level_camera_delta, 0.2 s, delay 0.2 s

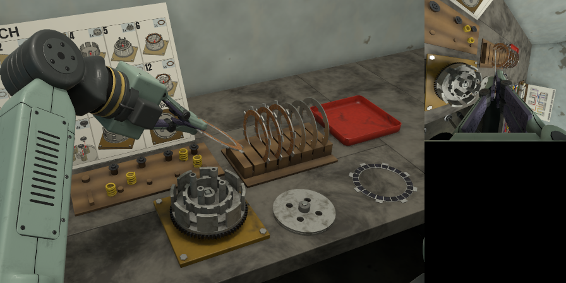R -45 354 562, 61 62 49, 52 -78 34, 1. Base. Camera 538, -1 57 82, 100 3 0

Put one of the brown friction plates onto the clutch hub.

R484518461515493475499 B500500500
